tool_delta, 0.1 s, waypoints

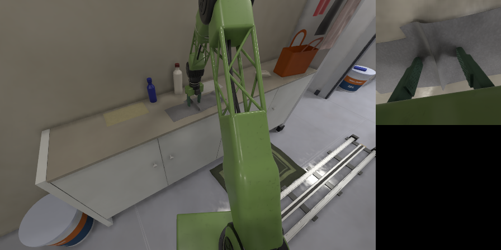R 41 636 827, 1 100 0, 85 -1 52, 69. Base. Camera 647, 0 72 70, 100 0 0

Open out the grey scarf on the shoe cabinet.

R500500505499501500460 B500499500
